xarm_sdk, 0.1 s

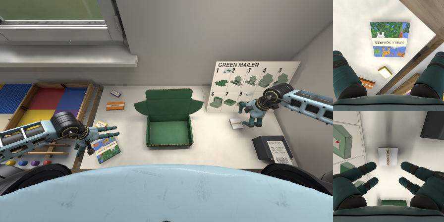R 391 -417 873, 0 1 -100, -100 -7 0, 44, tips 19 -30 115, 19 30 114, -19 30 114, -19 -30 114. L 266 329 873, 0 0 -100, -53 85 0, 112, tips 18 95 113, 19 -94 113, -19 -94 113, -19 94 114. Base. Head 0 62. Camera 116 0 1474, 47 0 -88, 0 -100 0
right.set_servo_cartesian([391.3, -416.7, 873.4, -179.8, 0.5, -85.9])
right.set_gripper_position(335)
right.move_thumb(18.6, -29.8, 114.5)
right.move_index(18.6, 30.3, 114.4)
right.move_middle(-18.6, 29.9, 114.2)
right.move_ring(-18.6, -29.9, 114.1)
left.set_servo_cartesian([265.9, 328.5, 873.4, -179.9, -0.2, -147.9])
left.set_gripper_position(850)
left.move_thumb(18.5, 94.7, 112.7)
left.move_index(18.6, -94.3, 113.2)
left.move_middle(-18.6, -94.3, 113.2)
left.move_ring(-18.6, 93.5, 113.5)
base.move(0.0, 0.0, 0.0)
head.move(-0.1, 62.0)

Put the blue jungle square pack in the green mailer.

right.set_gripper_position(336)
right.move_thumb(18.6, -30.0, 114.1)
right.move_index(18.6, 30.5, 114.4)
right.move_middle(-18.6, 29.8, 113.9)
right.move_ring(-18.6, -29.7, 113.8)
left.set_servo_cartesian([265.0, 330.2, 851.0, -179.9, -0.2, -147.9])
left.move_thumb(18.5, 80.7, 121.7)
left.move_index(18.6, -81.3, 122.2)
left.move_middle(-18.6, -81.3, 122.2)
left.move_ring(-18.6, 80.5, 122.5)
base.move(-0.1, -0.1, 0.0)
